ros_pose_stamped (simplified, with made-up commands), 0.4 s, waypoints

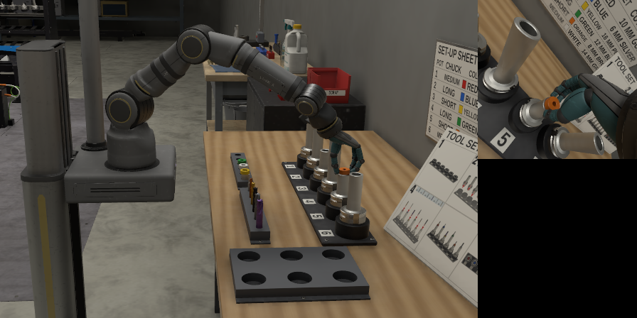R 616 -149 142, 0 0 -100, 100 10 0, 25, tips 14 19 105, 20 57 106, 5 56 104. Base. Camera 211 -1543 616, 9 95 -30, 100 -9 2
pose: {position: {x: 0.6161, y: -0.1494, z: 0.1416}, orientation: {x: 0.672, y: 0.741, z: 0.001, w: 0.002}}
gripper: {position: 0.0253}
thumb: {thumb_x: 0.0138, thumb_y: 0.0187, thumb_z: 0.1049}
index: {index_x: 0.0201, index_y: 0.0573, index_z: 0.1058}
middle: {middle_x: 0.0052, middle_y: 0.0559, middle_z: 0.1041}
base: {forward: 0.0000, left: 0.0000, turn_left: 0.000}

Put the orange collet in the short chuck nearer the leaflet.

pose: {position: {x: 0.6159, y: -0.1491, z: 0.1402}, orientation: {x: 0.672, y: 0.741, z: 0.001, w: 0.000}}
gripper: {position: 0.0470}
thumb: {thumb_x: 0.0133, thumb_y: 0.0107, thumb_z: 0.1049}
index: {index_x: 0.0201, index_y: 0.0678, index_z: 0.1059}
middle: {middle_x: 0.0052, middle_y: 0.0701, middle_z: 0.1051}
